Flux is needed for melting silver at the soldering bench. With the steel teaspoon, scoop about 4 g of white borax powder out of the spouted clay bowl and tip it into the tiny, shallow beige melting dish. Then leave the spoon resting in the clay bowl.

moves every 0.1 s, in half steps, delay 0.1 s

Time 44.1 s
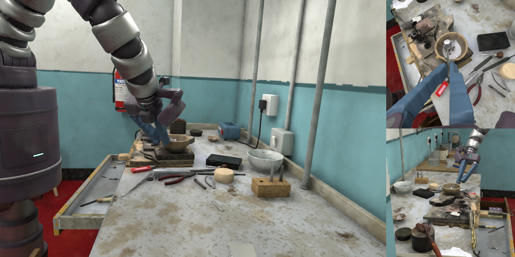C512 R482556454519577561596499472008e433448399

R500470497509500496500
R499478498
R498486501503500500500
R498494501
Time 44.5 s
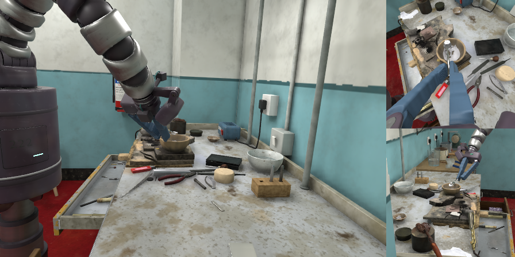C512 R483551453521571567596498472008e429448395

hold
hold
hold
hold
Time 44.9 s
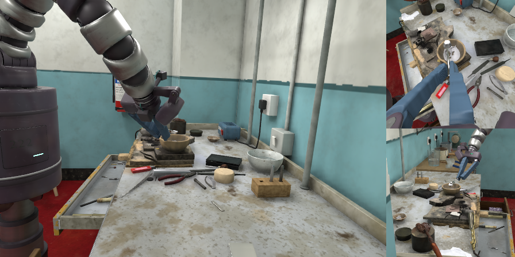C512 R483551453521571567596498472008e429449395

R498498501
hold
R498498501
R498498501
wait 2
R503494508
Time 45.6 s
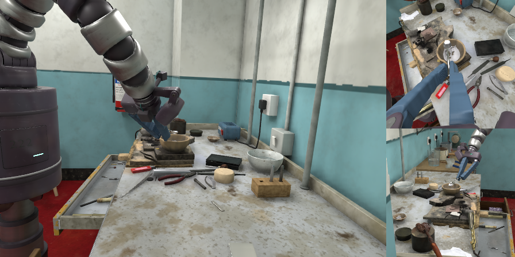C512 R483551453521571567596498472008e429449395

R508492517498502501500
R517490532496506501500
R525488546496508501500
R534486562494512499500
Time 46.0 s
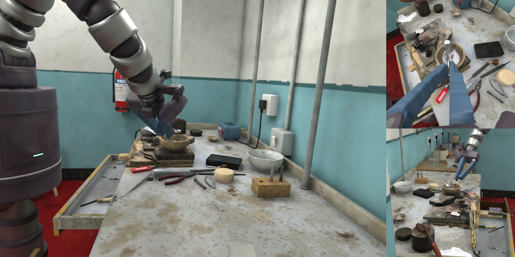C512 R486550459522573565595499469008e432447398

R543486573493514498500
R543490583490512497500
R542494589490512497500
R540500590491512494500
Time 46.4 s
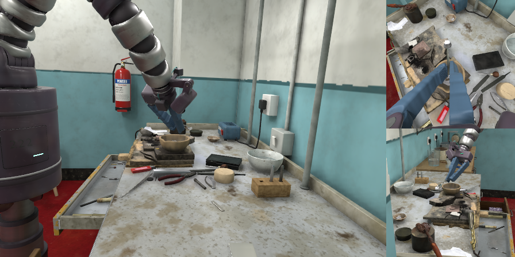C512 R495549475527577558592497462008e439442412

R538504589490510493500
R536508588490508493500
R540510585488508491500
R540510580487506490500
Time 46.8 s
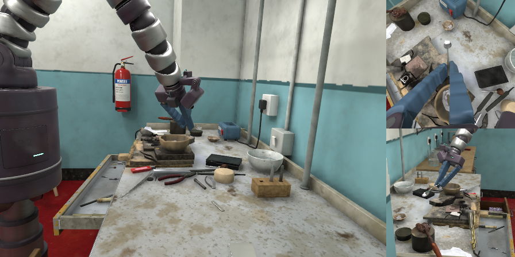C512 R504551495531580550590492457008e447440434

R540508575484504489500
R538510567482502486500
R540514560477498483500
R541514551473496481500
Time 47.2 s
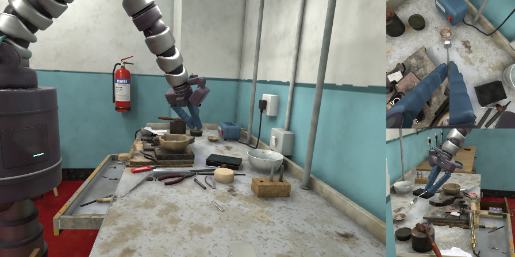C512 R513554511538584540588480458008e453440458

R545512546471492479500
R539506535471488479500
R527500525473486481500
R516494515477482483500
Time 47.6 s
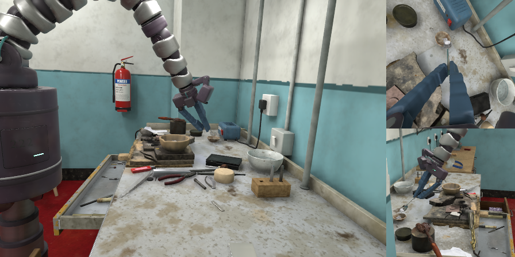C512 R523558521547585524587459474008e454441489

R512488509478480484500
R512484503476478485500
R511484504476478485500
R509486506475478484500
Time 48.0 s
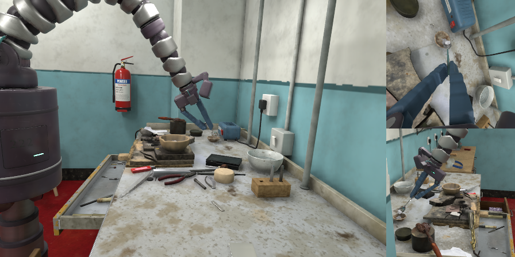C512 R525556523552583518585448494008e451441497

R508484507478478484500
R509484508476478485500
R509484508476478485500
R508484511478478484500
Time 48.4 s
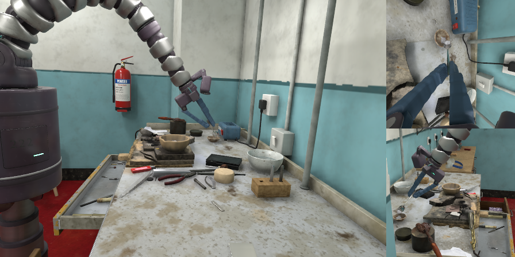C512 R527554525559580512578440518008e445443506

R506486511478478484500
R503486510476478485500
R505486514478478484500
R505488514483480488500
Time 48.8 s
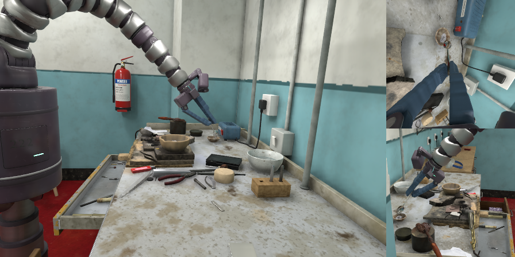C512 R528551528566574507565438544008e432453511

R504492512490484493500
R499496506494492495500
R498494501498498497500
hold
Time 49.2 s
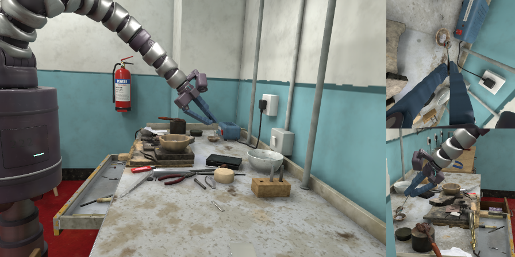C512 R529551530569572509559438552008e432454512

R499490498
hold
hold
hold
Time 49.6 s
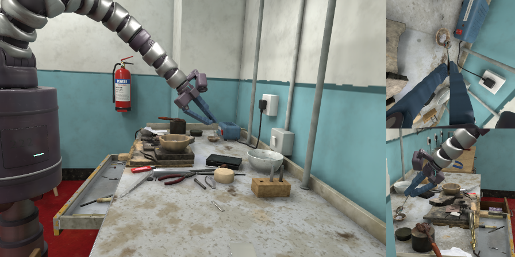C512 R529551530569572509559438552008e432454512

hold
hold
R494494499
hold
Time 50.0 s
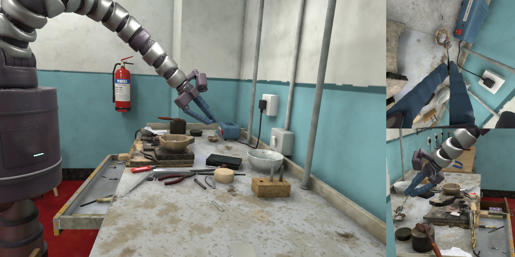C512 R529550530569572509559438552008e432453513

hold
hold
hold
R493486490504504502500
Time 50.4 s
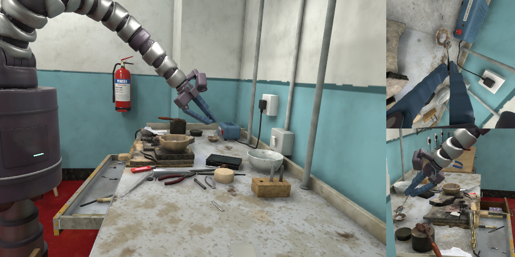C512 R529550530569572509559438552008e431453513

R483480480509510506500
R466480468510518510500
R465468461511522512500
R464468452514522515500
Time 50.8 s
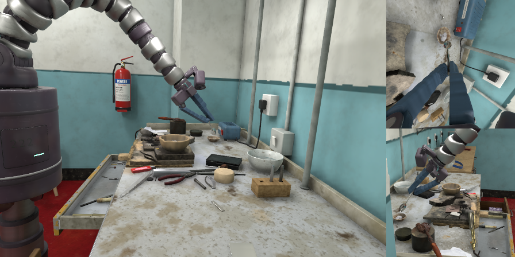C512 R525547526566574510565437542008e434445514

R459474446516524518500
R457476443519526518500
R457478440519526518500
R454482437520524520500
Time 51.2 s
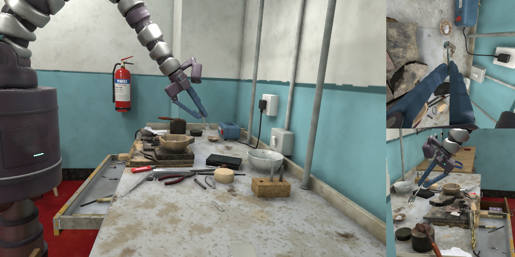C512 R516542512558581510579441518008e437428499

R452488431521524521500
R453490428523524520500
R454492429523522520500
R452496426521522521500
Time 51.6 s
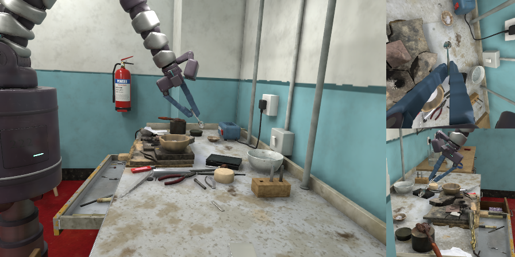C512 R506540497549586515587452494008e439421476

R452494426521522521500
R454492429523520520500
R451492429524522522500
R451494429524522522500
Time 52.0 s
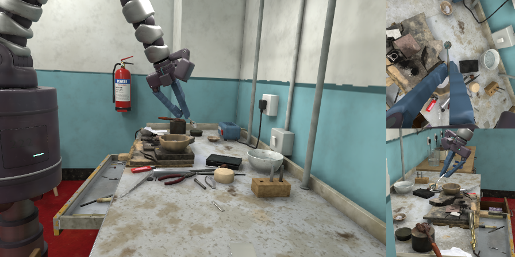C512 R498539483540589522590465475008e437418457

R453496428523520520500
R450500427523518520500
R449506423524520519500
R453516428523516517500
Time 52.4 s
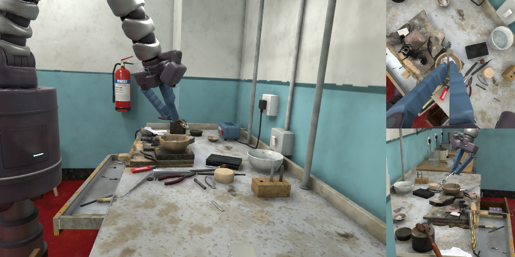C512 R488539467532589533589484457008e432419432

R459528433522510513500
R471540452516506508500
R482546473510504503500
R494544489507502500500
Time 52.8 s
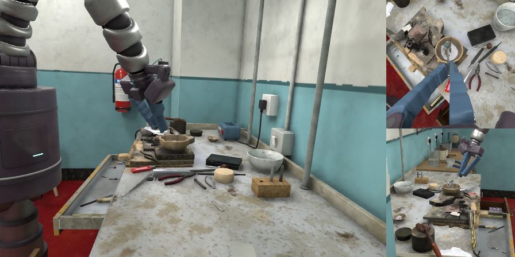C512 R481547454528585544586498449008e427430408

R499538498
R498532501503502498500
R498520501502502496514
R497508500502500496505
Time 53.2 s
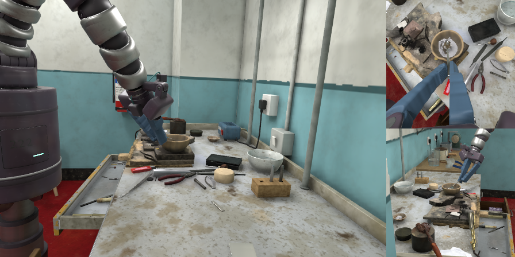C512 R481556454529583547585499448008e427440402

R497502500502500499505
hold
hold
hold
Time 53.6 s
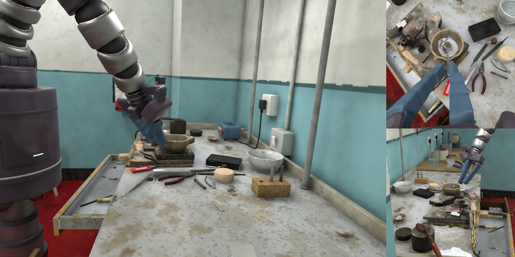C512 R480557453530582548585499448017e427443400

hold
hold
R500498503
hold
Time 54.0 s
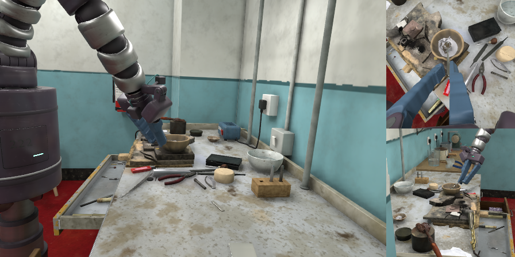C512 R480557454530583548585499448017e427443400

hold
hold
R500490493499500498513
R500482487499500498522
R494470482500500500500
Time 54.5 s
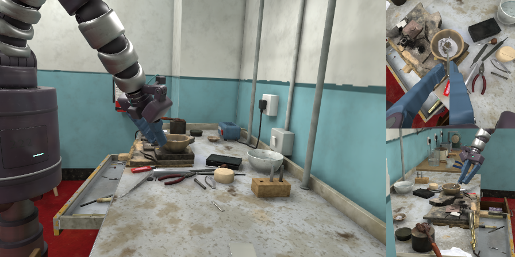C512 R481556453530583548585499448020e426442400

R489458476500500500526
R488442471
R493432468500498500540e464454489
R499430468501498502529e471456492
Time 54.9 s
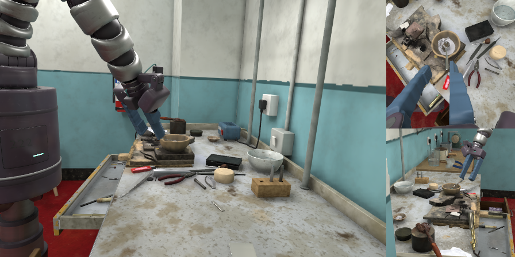C512 R479548448531583547585498448062e421435399

R501430472501500502537e475456497
R501440479e484460502
R501450482502500499510
R502464489
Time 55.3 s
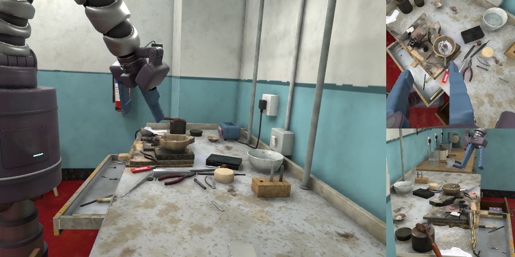C512 R479533441530583547585498448109e415424398

R501476494
R500486497
hold
R498498501
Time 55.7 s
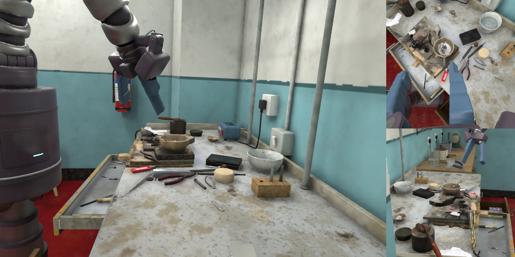C512 R480528439531582547585498448116e413421398

hold
hold
hold
hold
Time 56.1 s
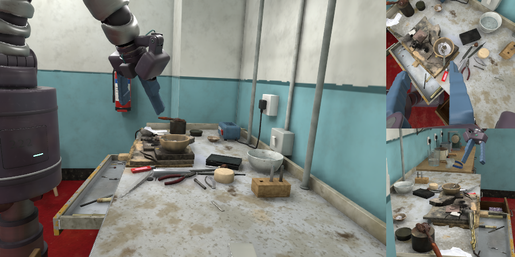C512 R480528439531582548585498448116e413421398

hold
hold
hold
hold
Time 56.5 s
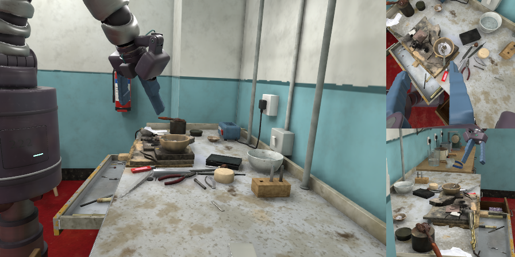C512 R480528439531582548585498448116e413421398

hold
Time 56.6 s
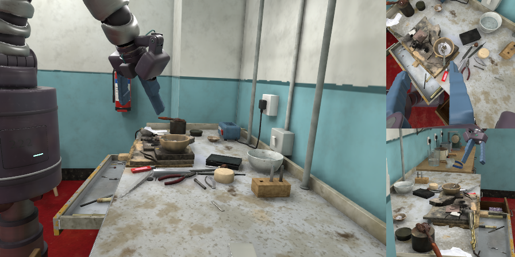C512 R480528439531582548585498448116e413421398

hold
hold
hold
hold
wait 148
done
